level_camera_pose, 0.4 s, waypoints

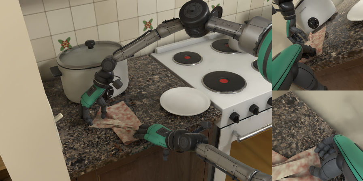R -189 651 824, 9 99 7, -88 11 -46, 34, tips 15 23 124, 21 75 126, 4 71 125, -13 71 122, -28 73 109. L 19 680 699, -27 92 30, 62 40 -68, 96, tips 15 12 123, 21 -106 124, 4 -106 125, -13 -107 122, -28 -104 102. Camera 669, -3 54 84, 100 6 0
R453663456509599507412511454034t500500500i500500500m500500500r500500500l500500500 L505670425473592530562540432096t500500500i500500500m500500500r500500500l500500500

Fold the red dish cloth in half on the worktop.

R453664455499600501411500454034t500504500i500501500r500497500l500497500 L505670425474592529562539432096i500502500m501503502
